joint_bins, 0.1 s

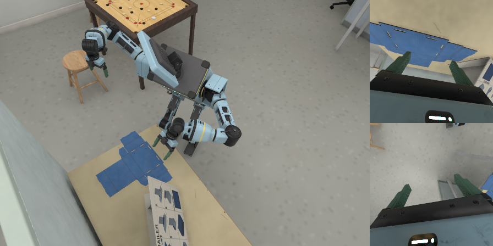R joints 45 118 19 106 127 -108 24, 355 -445 1085, 0 0 -100, 0 100 0, 110. L joints 128 46 -80 117 -113 74 -128, 581 142 930, 59 -25 -77, 38 93 0, 99. Torso joints 281. Base. Camera 1119 544 2251, -50 -23 -83, -48 88 4

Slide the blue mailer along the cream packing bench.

128 128 128 128 128 128 128 255 125 127 127 126 124 126 128 176 128 128 128 128
